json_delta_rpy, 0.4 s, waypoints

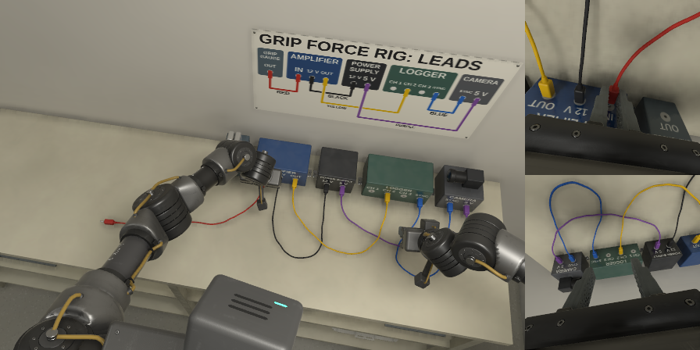R 510 -332 210, 53 6 -85, -11 99 0, 55. L 663 72 48, 31 0 -95, 0 100 0, 13. Base. Camera 57 -42 1235, 47 9 -88, 18 -98 -1

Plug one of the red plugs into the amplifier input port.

{"right": {"position": {"x": -0.1, "y": 0.1, "z": 0.1}}, "left": {"position": {"x": 7.3, "y": 0.7, "z": 0.5}, "rotation": {"roll": -0.1, "pitch": -0.1, "yaw": 0.0}, "grip": 0.08}, "base": {"forward": -0.1, "left": 0.0, "turn_left": 0.0}}
